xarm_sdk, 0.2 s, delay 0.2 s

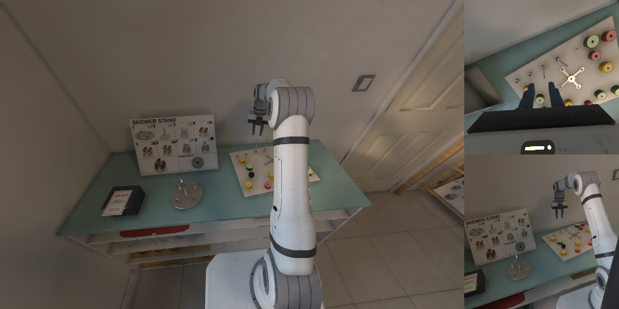R 695 -58 167, 0 1 -100, -25 -97 -1, 28. Base. Camera 6 142 671, 72 -6 -69, -9 -100 0
arm.set_servo_cartesian([694.6, -57.8, 167.1, -179.7, 0.1, -14.8])
arm.set_gripper_position(216)
base.move(0.0, 0.0, 0.0)

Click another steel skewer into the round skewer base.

arm.set_servo_cartesian([700.0, -65.9, 151.9, -180.2, 0.1, -14.8])
